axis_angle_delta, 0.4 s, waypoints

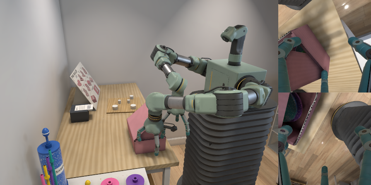R 383 86 102, 0 -1 -100, -100 2 0, 142, tips 0 -83 145, 68 39 146, -68 40 146. L 529 167 85, -1 -18 -98, 3 98 -18, 114, tips 0 65 147, 56 -33 147, -56 -33 146. Base. Camera 781 949 677, -22 -90 -38, -97 23 -1

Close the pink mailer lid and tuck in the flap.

right position: -1.4 0.0 1.4; rotation: 0.55 -0.65 -0.52 0.1; gripper: 14.2; thumb: 0.0 0.0 0.0; index: 0.0 0.0 0.0; middle: 0.0 0.1 0.0
left position: -0.1 0.1 -1.3; rotation: 0.99 -0.02 0.10 1.9; gripper: 11.7; thumb: 0.0 0.0 0.0; index: 0.2 0.2 0.0; middle: -0.5 0.1 0.0
base: 0.0 0.0 0.0
